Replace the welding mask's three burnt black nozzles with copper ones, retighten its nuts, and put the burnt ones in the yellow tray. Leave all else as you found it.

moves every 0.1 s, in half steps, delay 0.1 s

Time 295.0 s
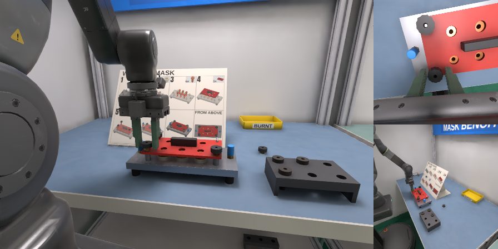C516 R476546363500600500597500475035e457409318

R501500498500378500500
R501498498500378500500
R501498498500380500500
R500500500500380500500
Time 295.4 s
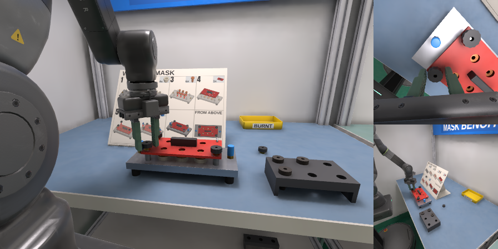C516 R476546363500600500580500559035e457409318

R500500500500378500500
R498500499502378501500
R499498497502380501500
R501498498500380500500
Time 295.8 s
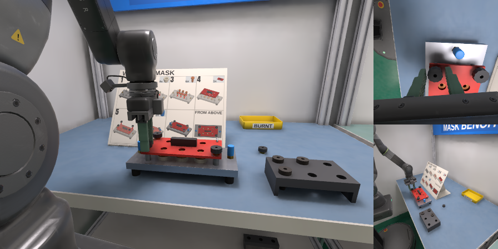C516 R476546363500600500493500600035e457409318

R501498498500382500500
R500500500500398500500
R498500499500422500465
R498500499500456500500
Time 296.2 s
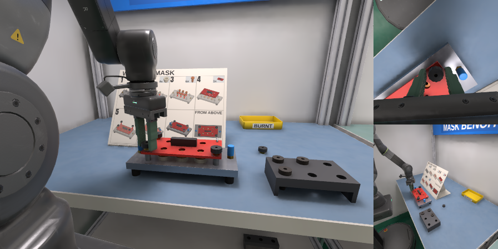C516 R476546363500600500422500562035e457409318

hold
R501498498502498501500
hold
hold
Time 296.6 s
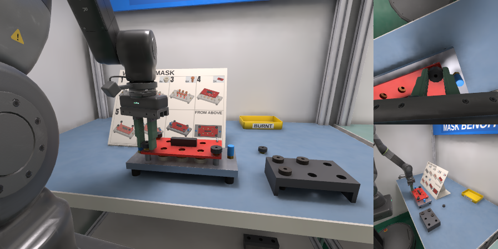C516 R476546363500600500411500545025e457409318

R501498498500500500500
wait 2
R501498498500530500500
R501498498500562500500
R501498498500592500500
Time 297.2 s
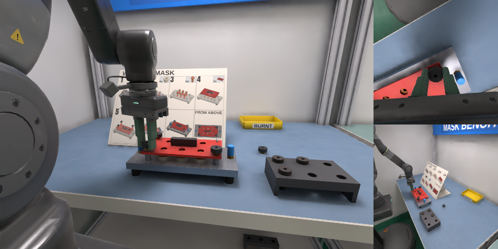C516 R476546363500600500418500558025e457409318

R501500498500610500500
R501500498500618500500
R501500498500620500500
R501500498500622500500
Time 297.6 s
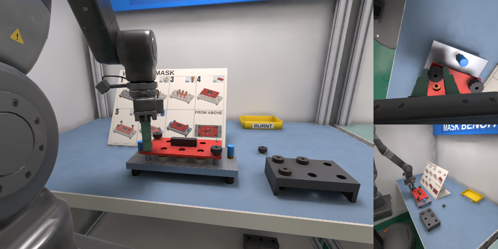C516 R476546363500600500474500597025e457409318

R501498498500622500500
R500498500500622500500
R500500500500622500500
R500500500500620500500
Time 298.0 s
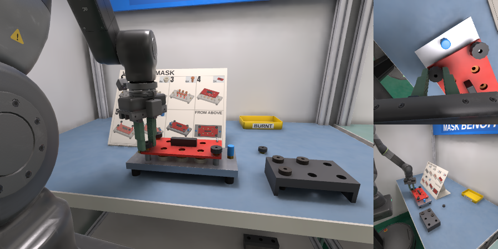C516 R476546363500600500568500573025e457409318

R500500500500620500500
R500500500500622500500
R500500500500622500500
R500500500500622500500
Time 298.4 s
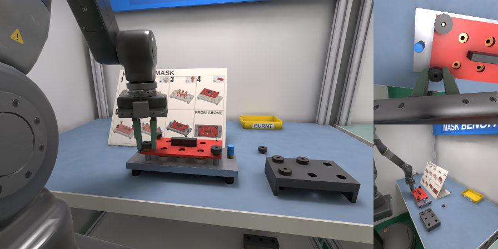C516 R475546363500600500600500493025e457409318

R500498500500620500500
R501500498500620500500
R501500498500622500500
R501500498500622500500
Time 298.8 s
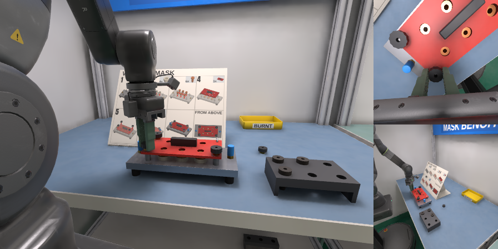C516 R475546363500600500558500418025e457409318

R501500498500622500500
R501500498500620500500
R501498498500620500500
R501498498500622500500
